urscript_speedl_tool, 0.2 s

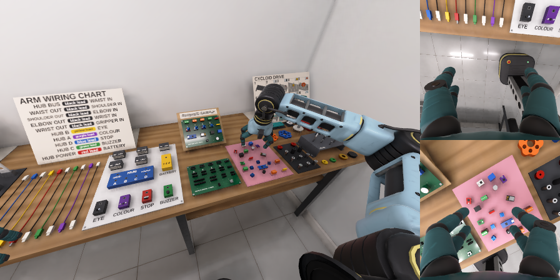R 187 376 453, 6 95 30, 98 0 -21, 71, tips 19 -42 131, 19 44 131, -19 44 131, -19 -44 131. L -435 311 51, 0 100 0, 94 0 35, 112, tips 19 66 131, 19 -66 131, -19 -66 131, -19 66 131. Base. Camera 1302, 0 63 77, 100 0 0

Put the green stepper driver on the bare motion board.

speedl(in_tool([-0.071, 0.008, 0.060, -0.42, 0.10, 1.23]), a=5) # right
rq_move(138) # right
set_thumb([0.000, 0.034, 0.000]) # right
set_index([0.000, -0.032, 0.000]) # right
set_middle([0.000, -0.032, 0.000]) # right
set_ring([0.000, 0.032, 0.000]) # right
speedl(in_tool([0.000, 0.000, 0.000, 0.00, 0.00, 0.00]), a=5) # left
rq_move(0) # left
set_thumb([0.000, 0.000, 0.000]) # left
set_index([0.000, 0.000, 0.000]) # left
set_middle([0.000, 0.000, 0.000]) # left
set_ring([0.000, 0.000, 0.000]) # left
set_base([0.000, 0.000, 0.00])
